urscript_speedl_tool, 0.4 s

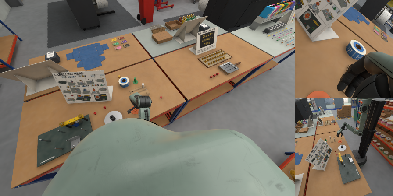R -98 730 364, 0 100 -1, -48 1 88, 36, tips 19 29 148, 31 84 150, 8 84 150, -13 49 79. Base. Head -26 59. Camera 859, 0 86 51, 100 0 0

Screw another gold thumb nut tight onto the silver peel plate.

speedl(in_tool([-0.178, -0.099, 0.083, -0.03, 0.02, 0.01]), a=5)
rq_move(175)
set_thumb([0.000, 0.000, 0.000])
set_index([0.000, 0.000, 0.000])
set_middle([0.000, 0.000, 0.000])
set_ring([0.000, 0.000, 0.000])
set_base([0.000, 0.000, 0.000])
set_head([0.00, 0.00])
